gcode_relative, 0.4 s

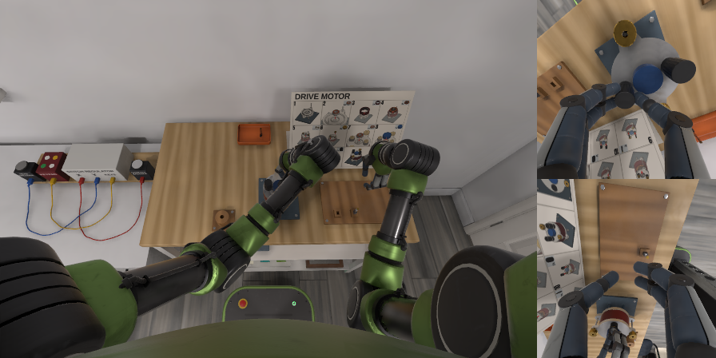R 477 -313 1042, 0 0 -100, -98 -22 0, 20, tips 0 -19 145, 12 18 146, -12 18 147. L 489 -74 993, -1 0 -100, 56 83 -1, 17, tips 0 17 146, 12 -16 146, -12 -18 147. Base. Head 0 62. Camera 97 -1 1756, 47 0 -88, 0 -100 0

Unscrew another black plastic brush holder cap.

T1 G91 G1 X0.0 Y0.0 Z0.0 A0.0 B0.0 C0.0 S20.0
T2 G91 G1 X0.2 Y0.6 Z-0.5 A0.1 B0.0 C0.3 S15.9
T2 M100 (thumb) 0.0 12.5 4.1
T2 M100 (index) 0.0 -8.3 2.7
T2 M100 (middle) 0.0 -10.2 2.9
